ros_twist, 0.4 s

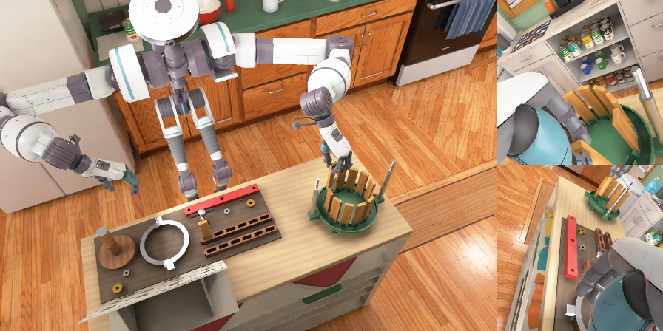R 490 -336 204, 0 0 -100, 35 94 0, 60, tips 21 18 153, 30 98 155, 6 98 154. L 720 392 224, 1 1 -100, -92 -38 -1, 7, tips 21 -43 153, 30 -70 155, 6 -71 155. Base. Camera 1389 -124 1252, -60 18 -78, 36 93 -6

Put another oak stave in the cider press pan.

right_twist: {linear: {x: 0.000, y: 0.000, z: 0.000}, angular: {x: 0.00, y: 0.00, z: 0.00}}
right_gripper: {position: 0.060}
right_thumb: {thumb_x: 0.000, thumb_y: 0.000, thumb_z: 0.000}
right_index: {index_x: 0.000, index_y: 0.000, index_z: 0.000}
right_middle: {middle_x: 0.000, middle_y: 0.000, middle_z: 0.000}
left_twist: {linear: {x: 0.003, y: 0.006, z: -0.049}, angular: {x: 0.01, y: 0.00, z: 0.03}}
left_gripper: {position: 0.000}
left_thumb: {thumb_x: 0.000, thumb_y: 0.000, thumb_z: 0.000}
left_index: {index_x: 0.000, index_y: 0.000, index_z: 0.000}
left_middle: {middle_x: 0.000, middle_y: 0.000, middle_z: 0.000}
cmd_vel: {linear: {x: 0.000, y: 0.000}, angular: {z: 0.000}}
